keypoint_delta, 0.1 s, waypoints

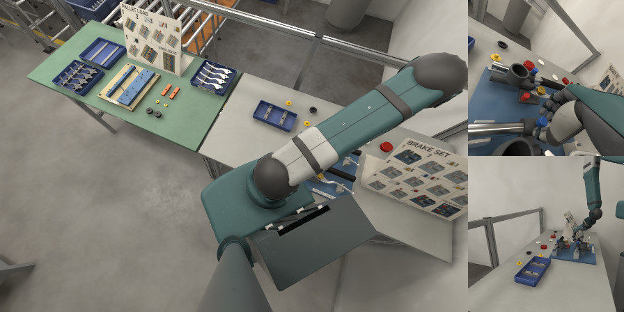R 420 834 306, 0 100 0, 89 0 46, 24, tips 16 26 124, 24 66 125, 6 66 125. Base. Head -25 68. Camera 934, 0 93 37, 100 0 0

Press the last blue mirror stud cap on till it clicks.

R501501500496500498504500502t500501500i500501500m501501500 B500500500 E501498
